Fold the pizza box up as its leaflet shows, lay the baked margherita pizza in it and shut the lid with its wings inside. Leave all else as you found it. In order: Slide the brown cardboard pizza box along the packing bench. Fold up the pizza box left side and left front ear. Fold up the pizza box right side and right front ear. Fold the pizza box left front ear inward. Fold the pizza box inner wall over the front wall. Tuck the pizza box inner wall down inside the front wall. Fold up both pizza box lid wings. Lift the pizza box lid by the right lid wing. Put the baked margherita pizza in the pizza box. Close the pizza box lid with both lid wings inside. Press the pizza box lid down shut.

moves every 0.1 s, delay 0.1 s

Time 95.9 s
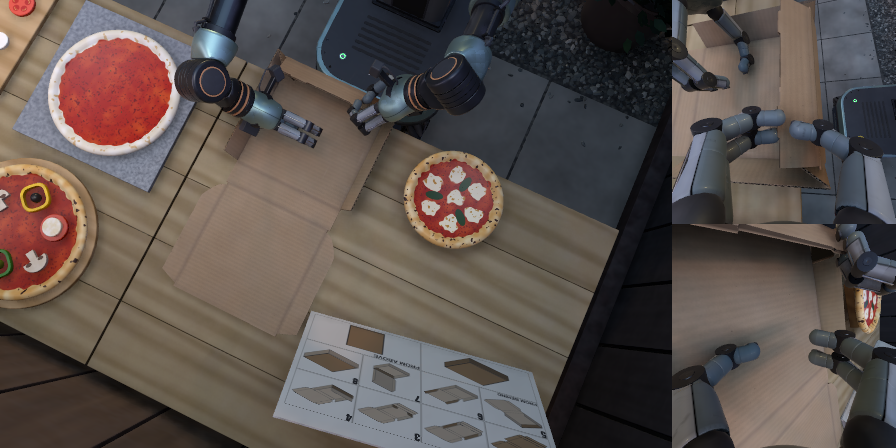C581 R489760338565574482560436453048t500467630i512533632m488533631e475704417 L518753348439578514547520586006t500514625i512493626m488489629e583727408

L505501510495500502500t500500504i500496503m500503498
L506501511496500502500t500502505i500494504m500501499
L504503508t500504505i500493503m500500499
L501504504499501500500t500505505i500494503m500500499
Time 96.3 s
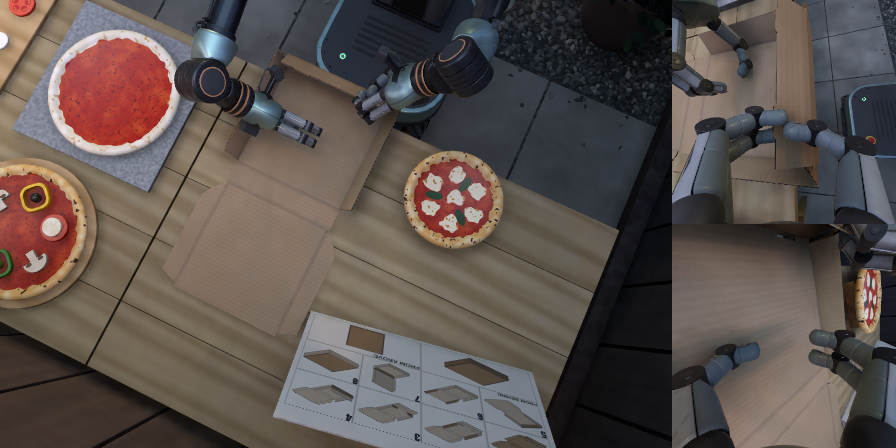C581 R489760338565574482560436453048t500467630i512533632m488533631e475704417 L520752352436577507545530584000t500508623i512494627m488489630e586729415

L500504501t500505504
Li500495503m500501499
Lt500503502
hold
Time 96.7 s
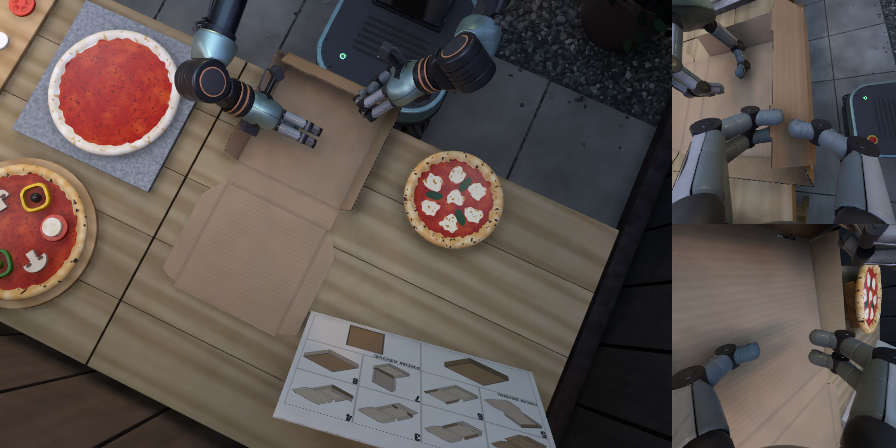C581 R489760338565574482560436453048t500467630i512533632m488533631e475704417 L521752353436577507546531583008t500513628i512492628m488486631e586729416

L500503501501500500500i500495503m500501499
L500504503504500498500
L501505505507500496500i500495503
L501506506508500496500i500495503
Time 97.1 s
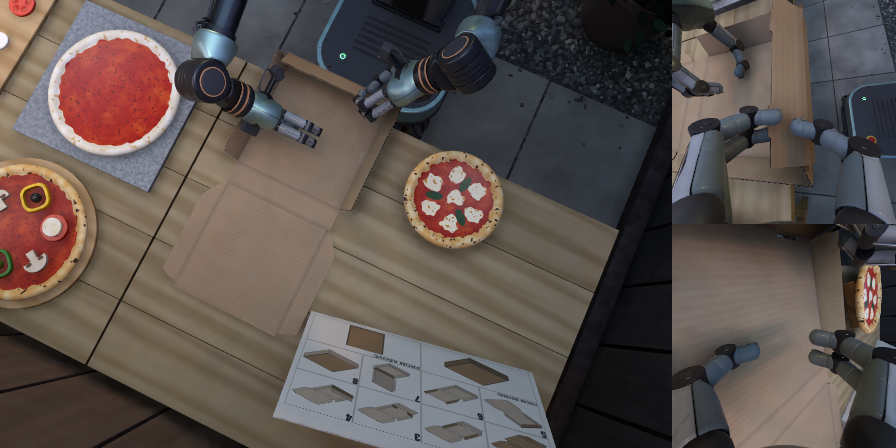C581 R489760338565574482560436453048t500467630i512533632m488533631e475704417 L521752353436576508546530584010t500515629i512490628m488484631e586729416

L501506506508500496500i500495504
L501506505509500495500i500495504m500504498
L501506505509500495500i500495504m500505498
L500506504509500496500i500494505m500506498
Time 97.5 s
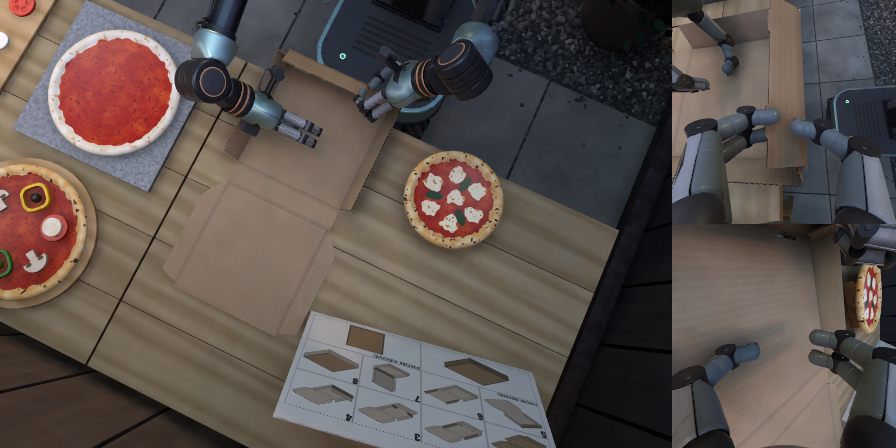C581 R489760338565574482560436453048t500467630i512533632m488533631e475704417 L521753355441579517547517587013t500515629i512488628m488483632e585728413

L500506503509500496500m500507497
L500506502509500495500i500494506
L499506502509500495500i500493506m500508497
L499506502509500495500m500508496
